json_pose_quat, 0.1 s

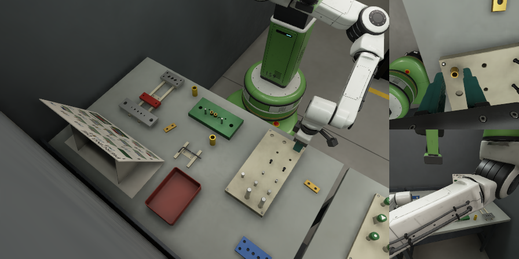R 551 362 64, 0 0 -100, 100 0 0, 32. Base. Camera 1155 396 993, -38 -37 -85, -62 79 -6
{"arm": {"position": [0.551, 0.362, 0.064], "rotation": [0.002, 0.706, 0.708, 0.001], "gripper": 0.032}, "base": [0.000, 0.000, 0.000]}

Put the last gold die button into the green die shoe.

{"arm": {"position": [0.551, 0.361, 0.048]}}
